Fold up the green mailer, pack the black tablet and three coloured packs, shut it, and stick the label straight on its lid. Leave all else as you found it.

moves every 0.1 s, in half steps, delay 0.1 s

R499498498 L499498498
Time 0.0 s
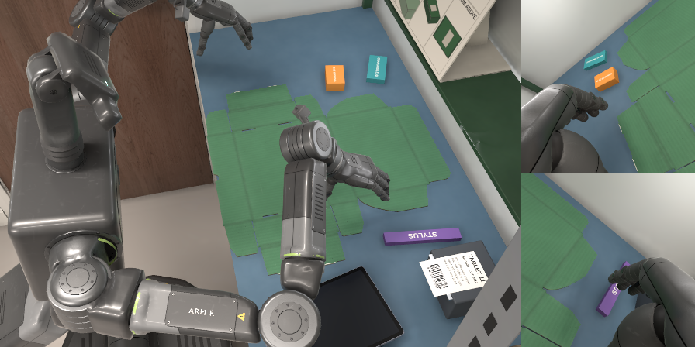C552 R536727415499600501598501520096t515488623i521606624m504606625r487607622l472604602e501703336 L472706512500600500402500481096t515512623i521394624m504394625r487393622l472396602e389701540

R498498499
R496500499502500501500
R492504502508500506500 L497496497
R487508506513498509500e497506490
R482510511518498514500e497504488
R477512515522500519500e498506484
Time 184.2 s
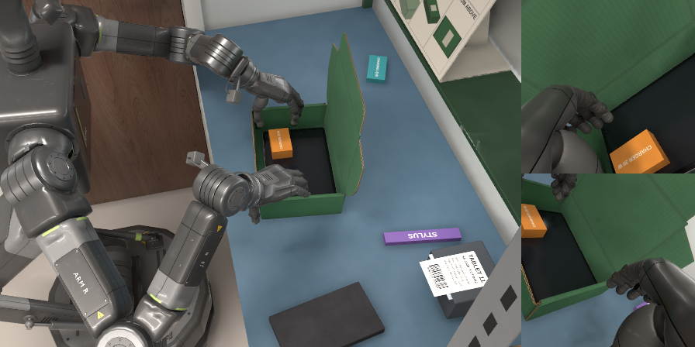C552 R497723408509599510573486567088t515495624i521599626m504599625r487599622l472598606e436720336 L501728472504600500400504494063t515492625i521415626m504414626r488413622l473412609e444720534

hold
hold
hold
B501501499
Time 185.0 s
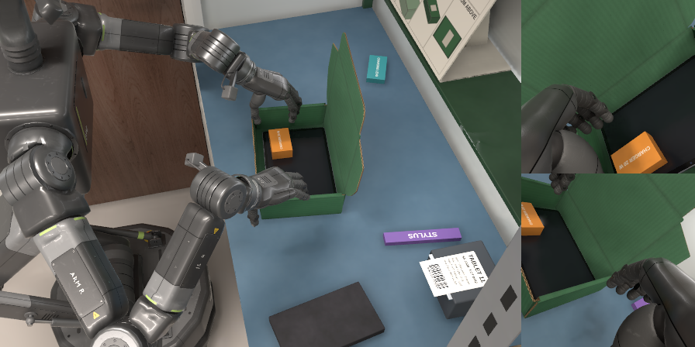C552 R497723406510599510576486564088t515495624i521599626m504599625r487599622l472598606e433720337 L501726470503600500400503498063t515492625i521415626m504414626r488413622l473412609e450719535

B526527445
B523524451
B515516466
B506507484
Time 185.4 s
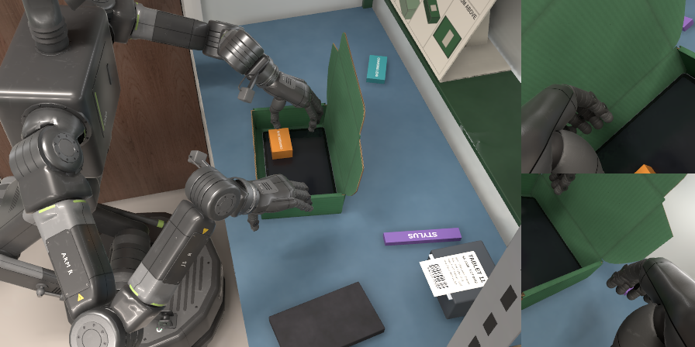C552 R498723402511599508585487552088t515495624i521599626m504599625r487599622l472598606e423720342 L513726464503600499401503513063t515492625i521415626m504414626r488413622l473412609e471719535

hold
hold
hold
hold
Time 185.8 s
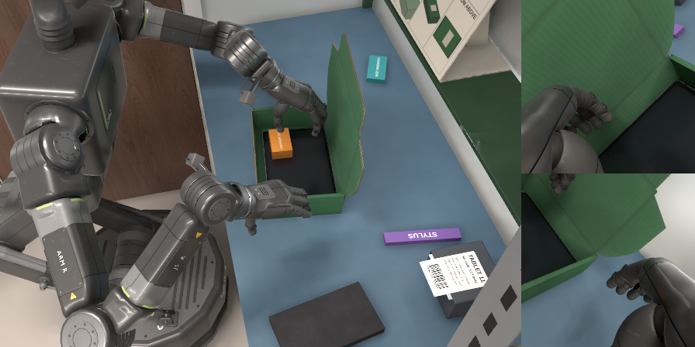C552 R497723399512599508586486549088t515495624i521599626m504599625r487599622l472598606e421720342 L513726461503600500401503516063t515492625i521415626m504414626r488413622l473412609e474719534

hold
hold
hold
hold
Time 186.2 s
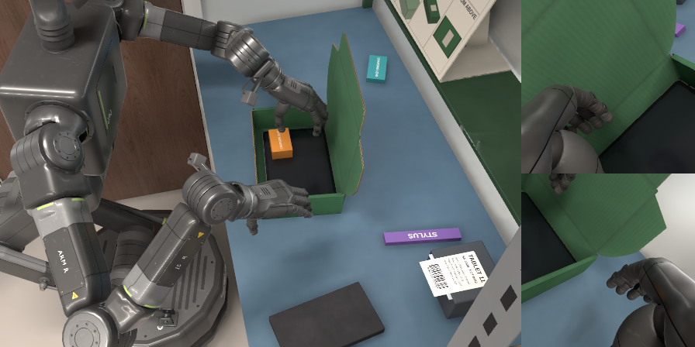C552 R498723399511599508586486549088t515495624i521599626m504599625r487599622l472598606e421720343 L514726462503600499401503516063t515492625i521415626m504414626r488413622l473412609e474719534

L456496506e499496513
L422496517e503480534
L430498555e501460579
L465500591t500504500i500496500m500497500r500497500l500497499e490450615
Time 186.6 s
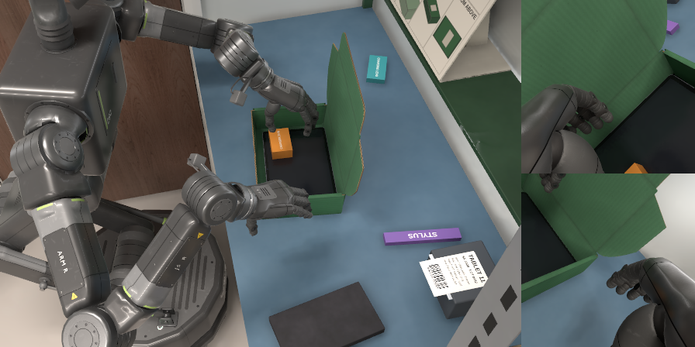C552 R497723399511599508586486549088t515495624i521599626m504599625r487599622l472598606e421720343 L506726462503600499401503516063t515492625i521415626m504414626r488413622l473412609e474718537

L494502614i500495500m500496500r500496500l500496499e469462629
L508502618501502502500t500504500
L512502617501504502500
L511500615
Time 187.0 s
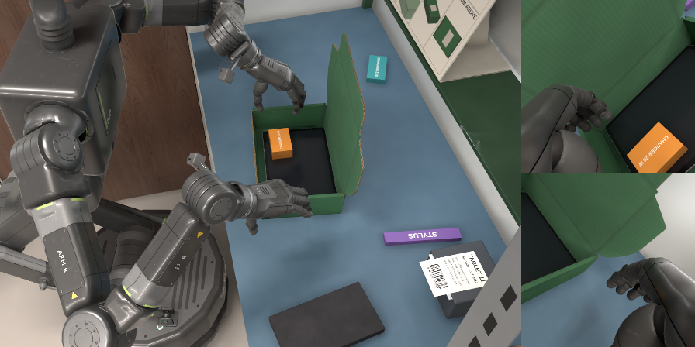C552 R497723400511599508586486549088t515495624i521599626m504599625r487599622l472598606e421720343 L503726482503600499401504517070t515496625i521410626m504411626r488410622l473408608e469711560

L511498615
L514496610501502502500
L529498606
L548502599500502500500
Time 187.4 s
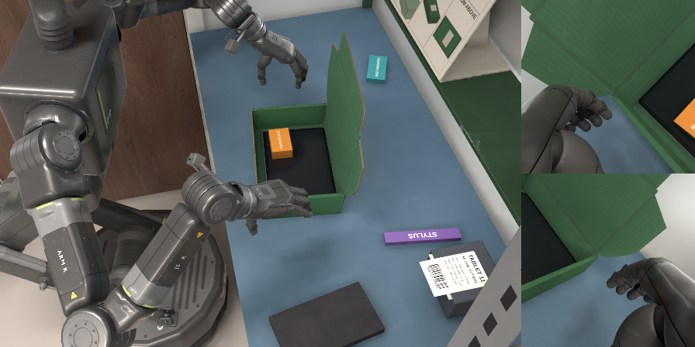C552 R497723399511599508586486549088t515495624i521599626m504599625r487599622l472598606e421720343 L505727505502600500402503519071t515497625i521410626m504410626r488409622l473408608e454708581

L573502584500502500500e467480532
L590496571500502500500
L499498502
L499498502500500500500
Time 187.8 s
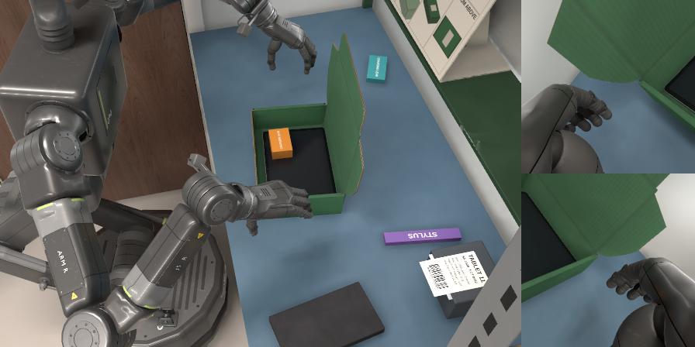C552 R498723399511599508586486549088t515495624i521599626m504599625r487599622l472598606e421720342 L511727516502600500402502520072t515497625i521410626m504410626r488409622l473408608e447706587

hold
hold
L498498501
L510498508
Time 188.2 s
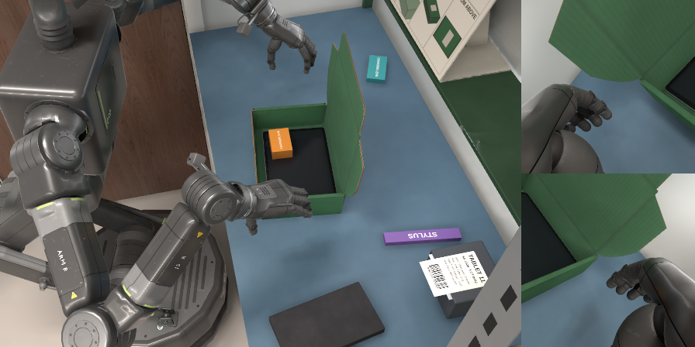C552 R497723399511599508586486549088t515495624i521599626m504599625r487599622l472598606e421720343 L511727517502600500402502520072t515497625i521410626m504410626r488409622l473408608e447706587

L547498527
L581500546
L600500555500502500500
L602500555
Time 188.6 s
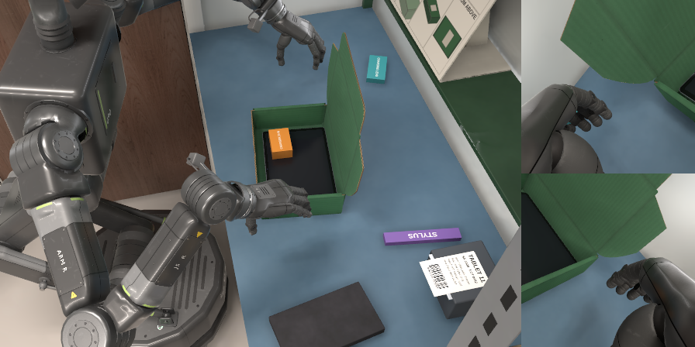C552 R497723400512599508586486549088t515495624i521599626m504599625r487599622l472598606e421720343 L520727522502600500402502520072t515497625i521410626m504410626r488409622l473408608e448706586

L603500557499502498500
L602504555499502498500
L601514549499504498500
L600526541
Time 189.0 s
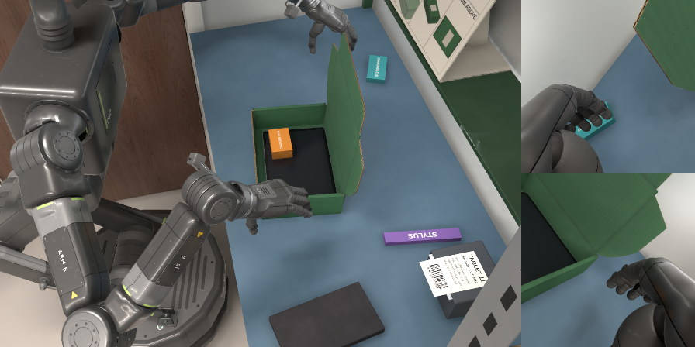C552 R497723400511599508586486549088t515495624i521599626m504599625r487599622l472598606e421720343 L541728533501600499402501521072t515497625i521410626m504410626r488409622l473408608e454706581

L595544530501502498500
L591556523501502498500
L588566519
L577560516
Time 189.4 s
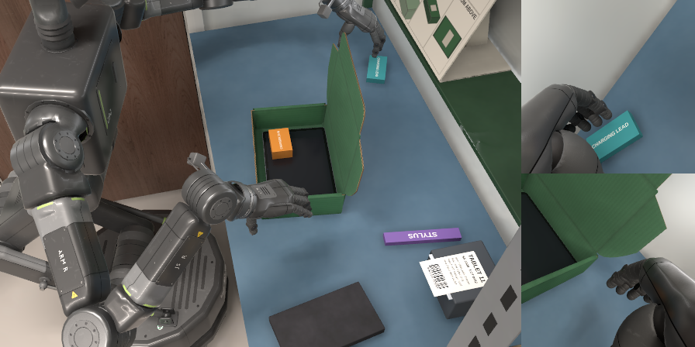C552 R497723400511599508586486549088t515495624i521599626m504599625r487599622l472598606e421720342 L560736540501600499403501523072t515497625i521410626m504410626r488409622l473408608e464706571

L544538509
hold
hold
hold
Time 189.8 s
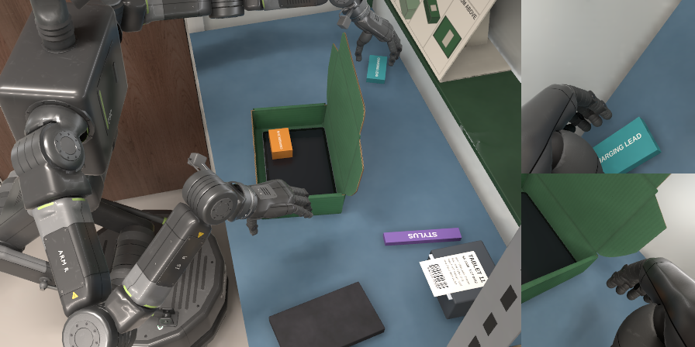C552 R497723399511599508586486549088t515495624i521599626m504599625r487599622l472598606e421720342 L571745542501600499403501524072t515497625i521410626m504410626r488409622l473408608e470706561

hold
hold
L499500498
L499500496
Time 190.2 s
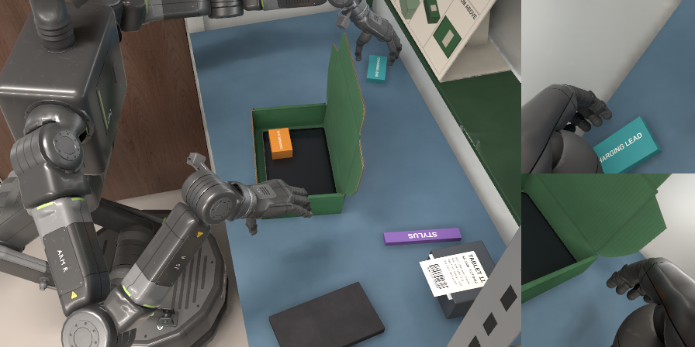C552 R497723400511599508586486549088t515495624i521599626m504599625r487599622l472598606e421720342 L571745542502600499403502524072t515497625i521410626m504410626r488409622l473408608e470706561

hold
hold
hold
L508510506
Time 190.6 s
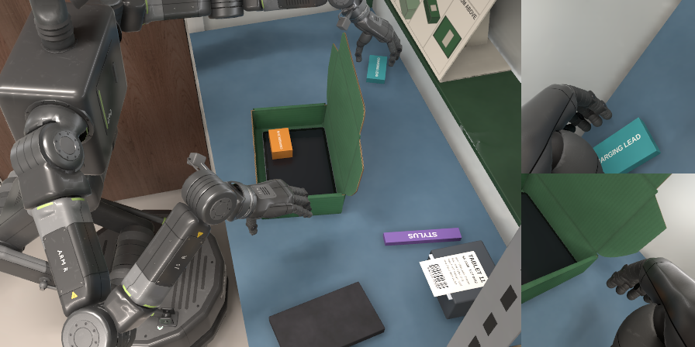C552 R497723400511599508586486549088t515495624i521599626m504599625r487599622l472598606e421720342 L571745541502600499403502524072t515497625i521410626m504410626r488409622l473408608e470706561

L515524510501498502500
L513532509
L504532505
L499530502
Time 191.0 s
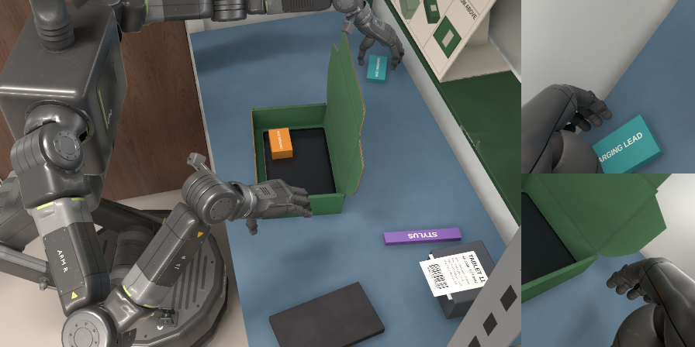C552 R497723399511599508586486549088t515495624i521599626m504599625r487599622l472598606e421720342 L573750543500600499403501523072t515497625i521410626m504410626r488409622l473408608e472706557

L497526503
L496516501
hold
hold
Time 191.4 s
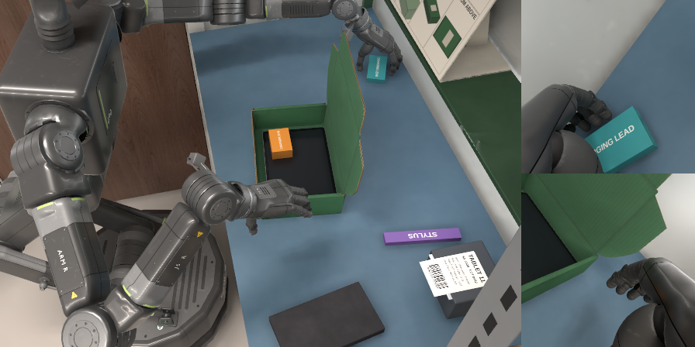C552 R497723400511599508586486549088t515495624i521599626m504599625r487599622l472598606e421720342 L573755543501600500403501523072t515497625i521410626m504410626r488409622l473408608e472708556

L498498501t500499500i500501500m500503500r500502500l500503501
Lt500496500i500503500m500505500r500504500l500505501
Ll499505500
Li500503500m500505500r500504500
L496492499t500496500i500504500m500505500r500504500
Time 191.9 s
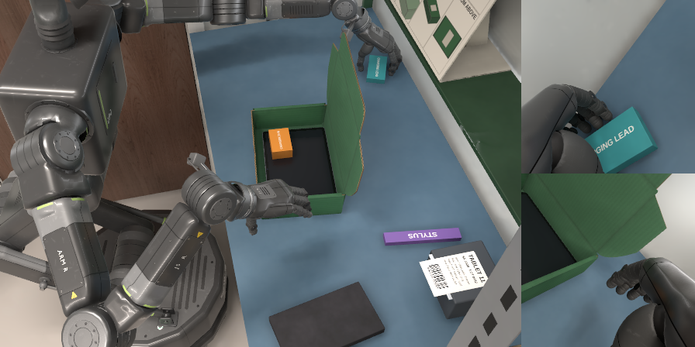C552 R497723399511599508586486549088t515495624i521599626m504599625r487599622l472598606e421720342 L573755543501600500403501523066t515495625i521412626m504414626r488413622l473414610e472708556

L482466497m500505500r500504500l500504500e487494528
L468436496t500496500i500504500m500506500r500505500l500506500e476488550
L451422495t500496500i500504500m500506500r500505500l500506500
L439426490t500496500i500504500m500506500r500505500l500505500
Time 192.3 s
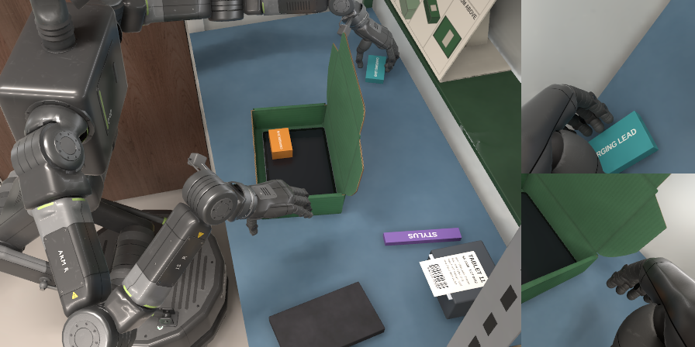C552 R498723399511599508586486549088t515495624i521599626m504599625r487599622l472598606e421720342 L570749542501600500403501523057t515491625i521416626m504420626r488418622l472419609e469707562

L433432489t500496500i500504500m500506500r500505500l500506500
L431434490t500496500i500505500m500506500r500505500l500506500
L429434491t500496500i500505500m500506500r500505500l500505500
L433438489t500495500i500506500m500506500r500506500l500505500
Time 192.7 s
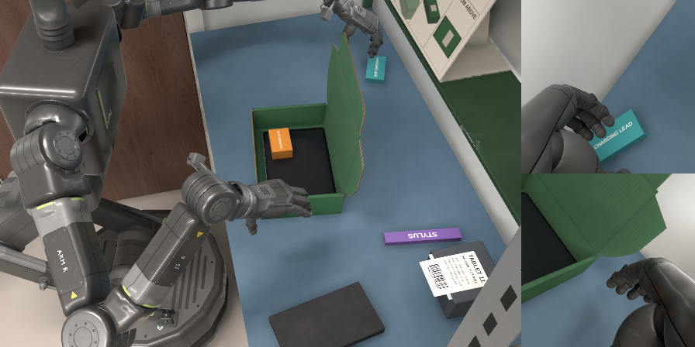C552 R497723400511599508586486549088t515495624i521599626m504599625r487599622l472598606e421720342 L558735540502600500403502523045t515486625i521422626m504428626r488424622l472426609e462706573

L454460492t500495500i500506500m500506500r500506500l500505500
Lt500495500i500506500m500506500r500506500l500505500
Lt499495500i500506500m500506500r500506500l500505500
Lt499494500i500506500m500506500r500506500l500505500
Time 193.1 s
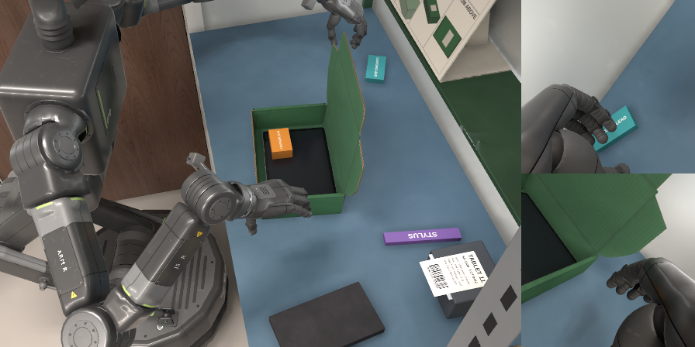C552 R497723400511599508586486549088t515495624i521599626m504599625r487599622l472598606e421720342 L549727539501600500403501523032t516480625i521429626m504436626r488432622l472432609e458704579

L498496501t500494500i500507500m500506500r500506500l500505500
Lt500494500i500507500m500506500r500506500l500505500
Lt500494499i500507499m500506499r500506500l500505500
L499494502t500494499i500507499m500506499r500506499l500505500
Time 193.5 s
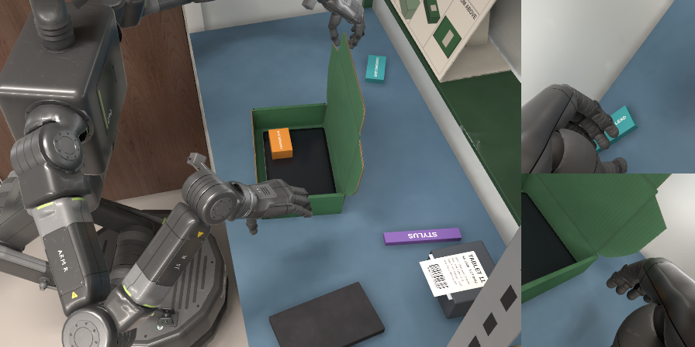C552 R497723400511599508586486549088t515495624i521599626m504599625r487599622l472598606e421720342 L549727539501600500403501523017t515473625i521438626m504444626r488439622l472439609e458704579

L499494502t500494500i500506500r500506499l500505500
Li500504500r500506500l500505500
Lt500496500i500505500
Lt500495500i500505500
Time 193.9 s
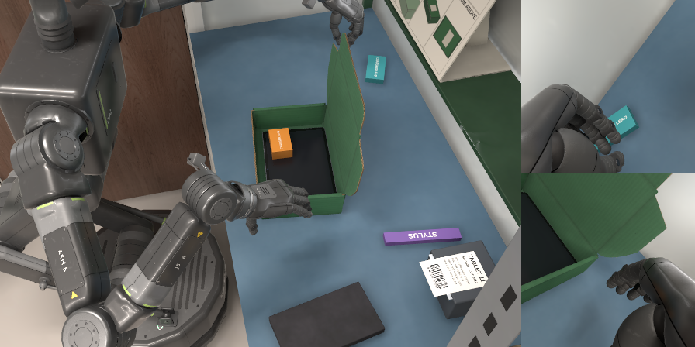C552 R497723400511599508586486549088t515495624i521599626m504599625r487599622l472598606e421720342 L549727539501600500403501523004t515466624i521445626m504449625r488447622l472445609e458704579

Lt500494500
Lt500503500i500492499m500490500r500492499l500490500
Lt500511500i500485501m500488500r500487500l500485500
Lt500516500i500480500m500486500r500484500l500483500
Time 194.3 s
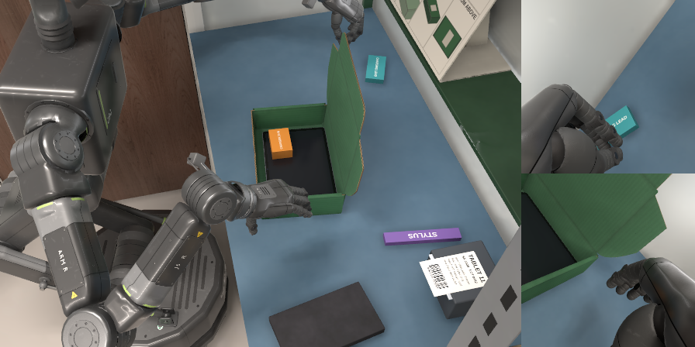C552 R497723400511599508586486549088t515495624i521599626m504599625r487599622l472598606e421720342 L549727539501600500403501523000t515462625i521448626m504447625r488447622l472445609e458704579

Lt500518500i500482500m500486500r500484500l500483500
Lt500518500i500482499m500484501r500482500l499482500
Lt500518500i500482500m500482501r500480500l501484500
Lt500514500i500486500m500482500r500483500l501489499
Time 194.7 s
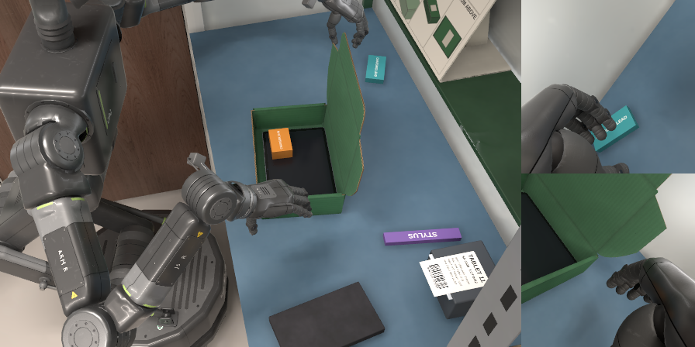C552 R497723400511599508586486549088t515495624i521599626m504599625r487599622l472598606e421720342 L549727539501600500403501523042t515483625i521424626m504428625r488426622l472421610e458704579

hold
Ll500497499
hold
L507506502
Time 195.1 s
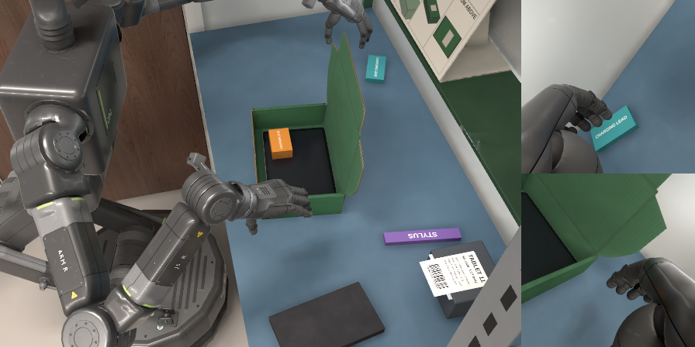C552 R497723400511599508586486549088t515495624i521599626m504599625r487599622l472598606e421720342 L549727539501600500403501523071t515496625i521410626m504410625r488409622l473412610e458704579

L526522505
L541538507
L550544507
L550544507
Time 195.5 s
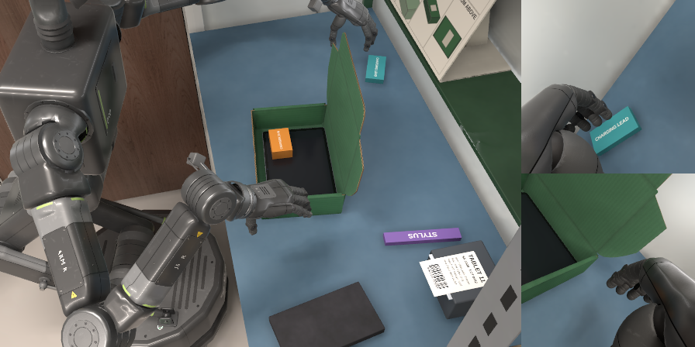C552 R497723400511599508586486549088t515495624i521599626m504599625r487599622l472598606e421720342 L554731540501600499403501523072t515497625i521410626m504410625r488409622l472408608e460705576

L548542508
L546540508
L548540510
L539532506
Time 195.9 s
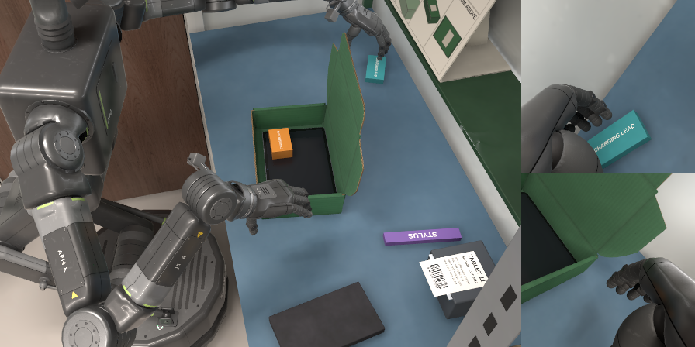C552 R497723400511599508586486549088t515495624i521599626m504599625r487599622l472598606e421720342 L564740542500600499403500523072t515497625i521410626m504410625r488409622l472408608e466707568

L519516503
hold
hold
hold
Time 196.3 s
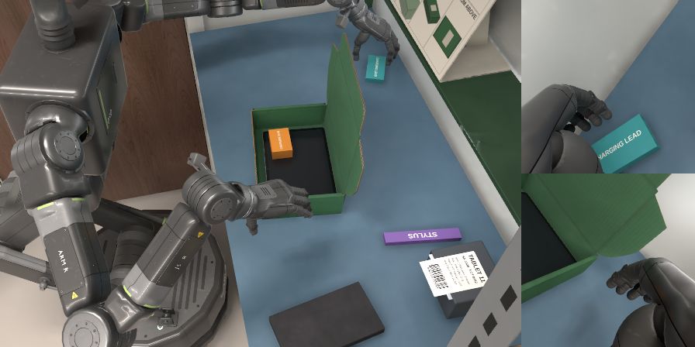C552 R497723399511599508586486549088t515495624i521599626m504599625r487599622l472598606e421720342 L569745542501600500403501523072t515497625i521410626m504410625r488409622l472408608e469706563

hold
hold
L500498500
L500500500
hold
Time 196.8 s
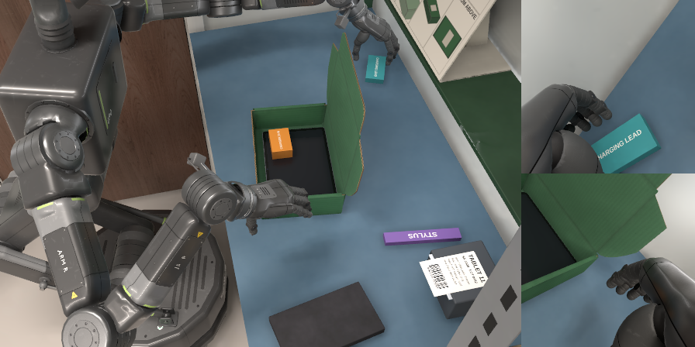C552 R497723400511599508586486549088t515495624i521599626m504599625r487599622l472598606e421720342 L569745543501600500403501523072t515497625i521410626m504410625r488409622l472408608e469707563

hold
hold
L509514504
L519528507499498498500
L515534508
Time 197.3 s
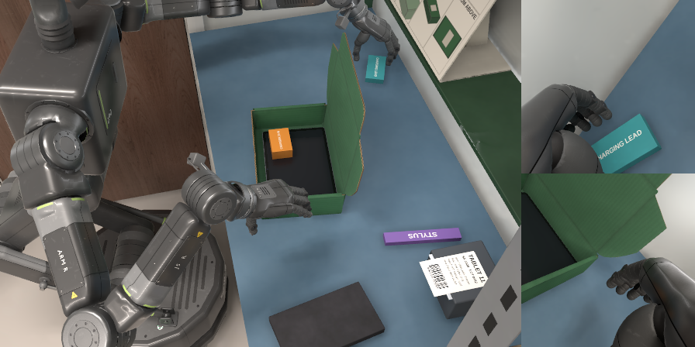C552 R497723400511599508586486549088t515495624i521599626m504599625r487599622l472598606e421720342 L570746543501600500403501523072t515497625i521410626m504410625r488409622l472408608e470707562

L505530505
L499528502
L496526501
L496516501
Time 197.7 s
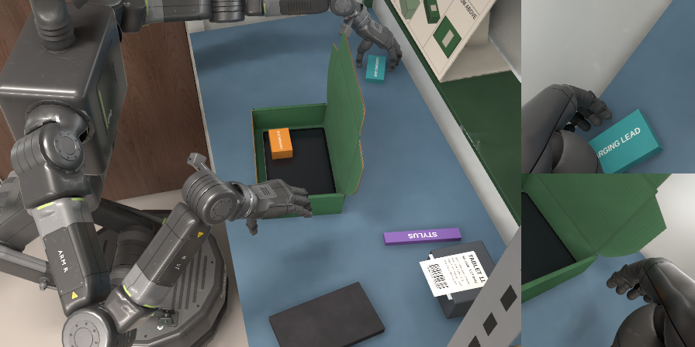C552 R497723400511599508586486549088t515495624i521599626m504599625r487599622l472598606e421720342 L572753544501600499402502522072t515497625i521410626m504410625r488409622l472408608e471708559

hold
hold
Lt500498500i500501500m500503500r500503500l500503501
Lt500496500i500503500m500505500r500505500l500505501
Lm500505500r500505500l500505501
